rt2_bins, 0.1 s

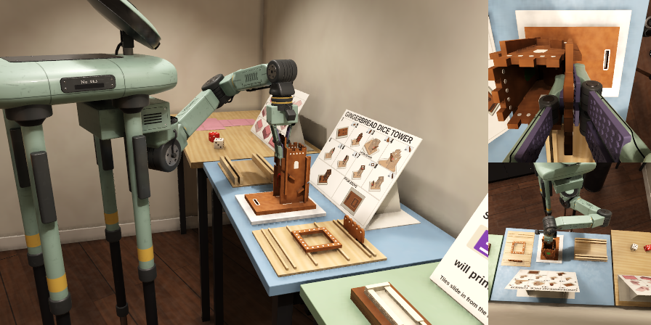R 521 -250 1043, -2 -8 -100, -92 38 -1, 6. Base. Camera -288 -1116 1418, 57 75 -32, 80 -61 1

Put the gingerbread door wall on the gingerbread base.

0 129 128 126 127 129 129 255 128 128 128
